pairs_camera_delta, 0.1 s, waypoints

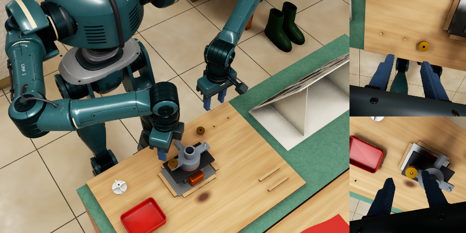R -24 83 1044, -1 58 81, 27 -78 56, 44. L 120 -43 1217, 0 59 81, -83 45 -34, 44. Base. Camera 1103, 0 -58 -81

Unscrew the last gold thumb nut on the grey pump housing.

R: position x=+40 y=+2 z=+4 rotation rx=-0.4 ry=+20.1 rz=+27.8 | L: position x=+37 y=-38 z=-7 rotation rx=+0.2 ry=+0.0 rz=-0.1 | base forward=+0 left=+0 turn_left=+0.0
